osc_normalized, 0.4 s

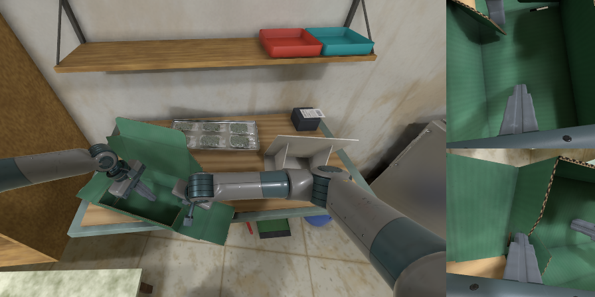R 511 142 860, 34 33 -88, 24 88 41, 0. L 532 279 850, 3 -33 -94, -95 29 -13, 0. Base. Head 0 46. Camera 132 1 1539, 69 0 -72, 0 -100 0

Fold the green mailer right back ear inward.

[0.101, 0.073, 0.002, -0.126, -0.004, -0.019, 0.99, 0.000, 0.000, 0.000, 0.000, 0.000, 0.000, 1.00, 0.000, 0.000, 0.000, 0.000, 0.000]
